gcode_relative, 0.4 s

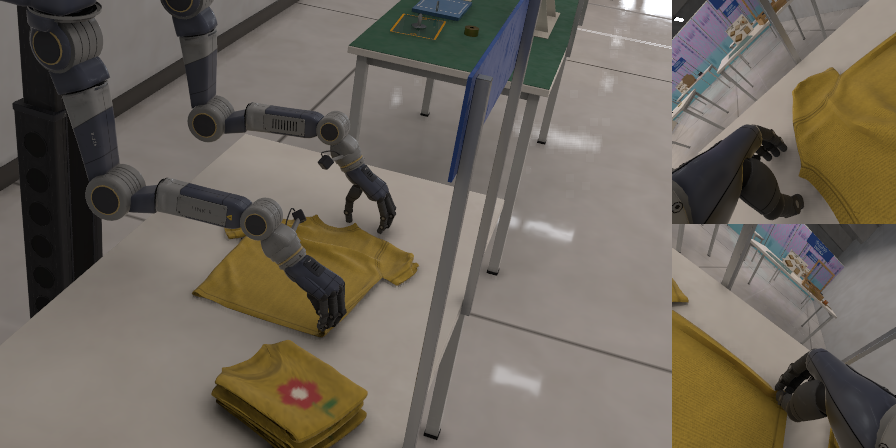R 637 -163 30, 18 0 -98, 98 0 18, 0, tips 15 45 122, 21 56 125, 4 53 124, -13 50 121, -28 52 109. L 557 246 19, 0 0 -100, -100 -1 0, 65, tips 15 -7 124, 21 -87 125, 4 -87 126, -12 -86 122, -28 -89 109. Base. Camera 1102 -1484 1051, -29 82 -50, 91 39 11

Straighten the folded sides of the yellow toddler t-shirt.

T2 G91 G1 X5.8 Y-2.9 Z10.3 A0.0 B0.0 C0.0 S53.6
T2 M100 (thumb) -0.1 -4.8 -0.7
T2 M100 (index) 0.0 2.0 0.0
T2 M100 (middle) -0.6 0.9 -0.4
T2 M100 (ring) 0.3 5.4 -0.1
T2 M100 (little) -0.1 5.5 -0.5
